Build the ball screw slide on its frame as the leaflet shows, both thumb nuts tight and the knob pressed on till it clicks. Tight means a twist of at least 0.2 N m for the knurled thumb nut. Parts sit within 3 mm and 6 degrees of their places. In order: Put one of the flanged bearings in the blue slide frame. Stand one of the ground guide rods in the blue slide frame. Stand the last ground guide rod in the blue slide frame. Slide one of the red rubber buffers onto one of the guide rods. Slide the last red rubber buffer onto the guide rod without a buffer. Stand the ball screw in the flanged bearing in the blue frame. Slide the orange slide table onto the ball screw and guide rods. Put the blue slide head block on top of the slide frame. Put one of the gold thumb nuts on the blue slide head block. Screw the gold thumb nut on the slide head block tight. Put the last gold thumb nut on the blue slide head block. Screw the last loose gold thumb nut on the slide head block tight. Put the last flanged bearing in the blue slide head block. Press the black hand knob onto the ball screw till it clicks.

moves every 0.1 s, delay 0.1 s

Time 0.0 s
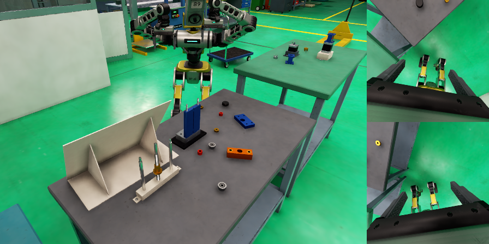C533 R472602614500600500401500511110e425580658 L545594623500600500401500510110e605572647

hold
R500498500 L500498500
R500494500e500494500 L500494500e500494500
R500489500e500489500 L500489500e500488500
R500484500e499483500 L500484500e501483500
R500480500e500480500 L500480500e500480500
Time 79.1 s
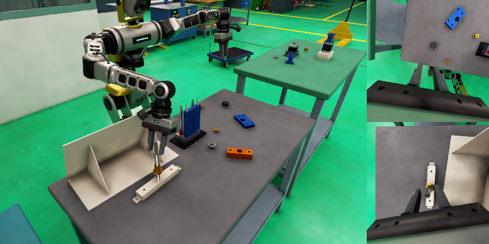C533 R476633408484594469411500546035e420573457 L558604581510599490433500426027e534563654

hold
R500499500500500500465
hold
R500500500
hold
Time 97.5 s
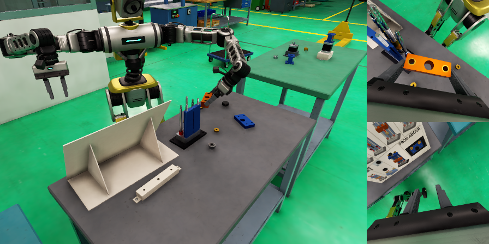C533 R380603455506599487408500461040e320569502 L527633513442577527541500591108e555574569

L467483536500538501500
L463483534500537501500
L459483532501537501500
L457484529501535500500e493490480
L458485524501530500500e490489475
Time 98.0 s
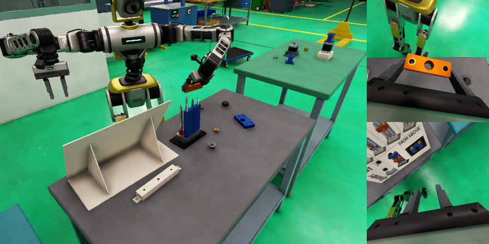C533 R380603455506599487408500461040e320569502 L508624531472577557589500545108e553569564

L466489518501522501500
L476493512501514501500
L487496506500507501500
hold
hold
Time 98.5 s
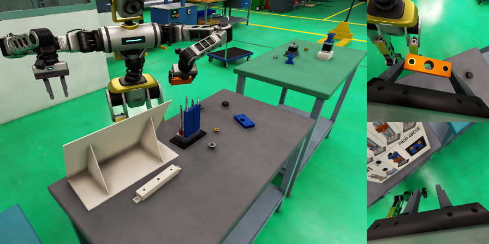C533 R380603455506599487408500461040e320569502 L497621537485577562597500523108e551567557

L500499500501500500500
L500499500
B500500501
B500500511
B500500528
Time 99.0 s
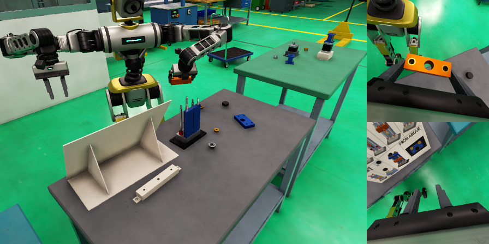C533 R381603454506599487409500460040e321569501 L497621537485577563597500524108e551567558

R501500500 B500500545
R502500500 B500500556
B500500557
B500500549
L500499500 B500500534
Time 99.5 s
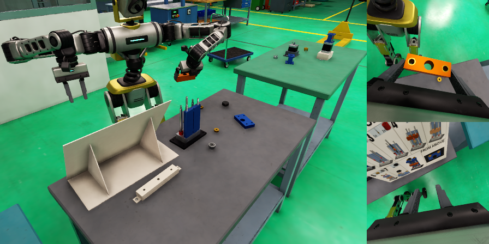C533 R406603448508599489418500443040e337569483 L504621551473577559591500541108e552567581

B500500515
R498500500
L499499499
hold
hold
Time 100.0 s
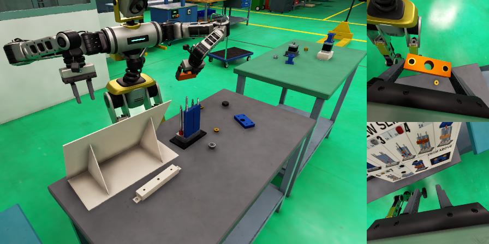C533 R409603448508599489419500441040e340569481 L504621553472577558590500544108e552567584

hold
L500496491500508500500
L500492482500518500500e490490468
L500488474500527500500e481475455
L501487470500533500500e472464451
L502487470500537500500e466460455
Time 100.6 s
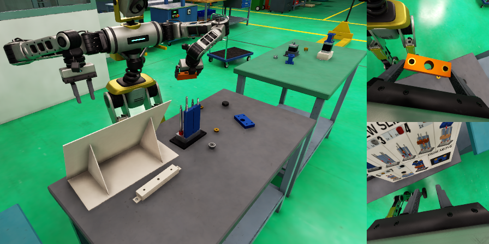C533 R409603448508599489419500441040e340569481 L505617545490577564599500515108e544558567

L503488471500538500500e462459462
L505489472500539500500e461461470
L505489472499539500500e463466478
L504490471500538500500e470477484
L503491470500538500500e472479489
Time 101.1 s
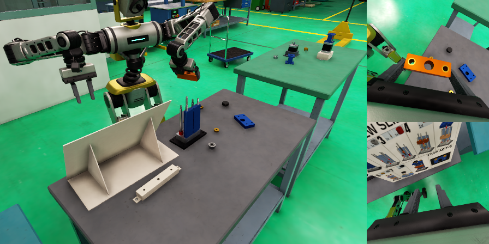C533 R409603448508599489419500441040e340569481 L507611529534577554585500447108e525540552

L502491470500539500500e477482493
L501490470500539500500e485487498
L500491469500538501500e492492500
L500492468500538500500
L499493467500538500500
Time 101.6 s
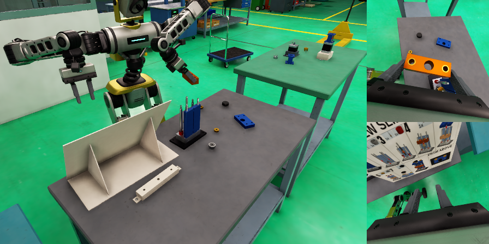C533 R409603448508599489419500441040e340569481 L508607512561577518529500404108e518534551

L498495467500538500500
L497497466500539500500
L495500464500539500500e513506506
L493507464500537500500
L492514468500533500500
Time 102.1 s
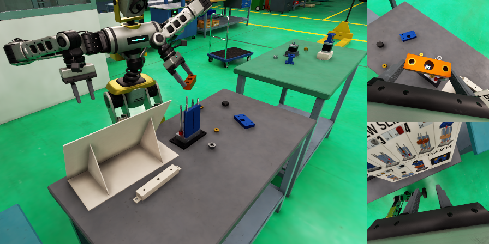C533 R409603448508599489419500441040e340569481 L506606494558577473458500409108e523536553

L494521480500524500500
L497525492500513501500
L500526498500505501500
L501522499
L500513500
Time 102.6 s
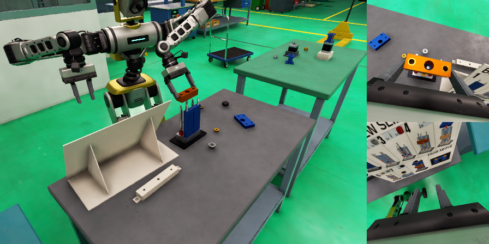C533 R409603448508599489419500441040e340569481 L504618486547577457433500426108e526543552

hold
hold
hold
L500499500499500499500
L499500501499501498500
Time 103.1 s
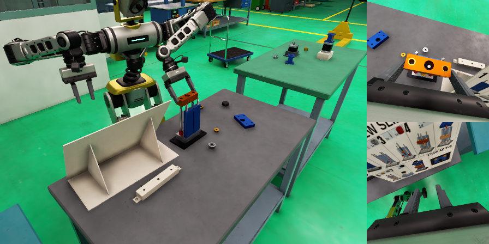C533 R409603448508599489419500441040e340569481 L504620486547577457433500426108e526543551

L499503501
L499506501499500499500
L499509501
L499511501
L500512501
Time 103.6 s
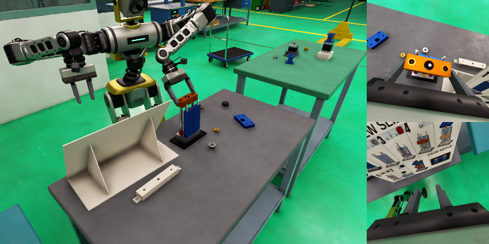C533 R409603448508599489419500441040e340569481 L504623486548576456432500426108e526545549

L500510501
L500506501
L500505501
hold
hold
